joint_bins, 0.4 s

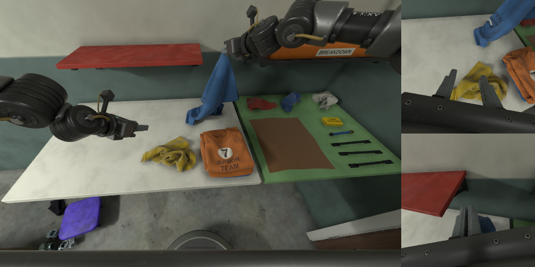R joints 115 27 -109 86 -29 -14 -56, 765 -102 1178, 80 43 -43, 47 -88 -1, 3. L joints 120 50 -123 141 -46 -34 -35, 504 229 1008, 66 -29 -70, -40 -91 0, 45. Torso joints 698. Base. Head 0 49. Camera 128 0 1391, 66 0 -75, 0 -100 0

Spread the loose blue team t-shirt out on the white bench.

148 127 133 120 126 141 130 6 129 128 128 128 128 128 129 104 127 128 128 128 128 128
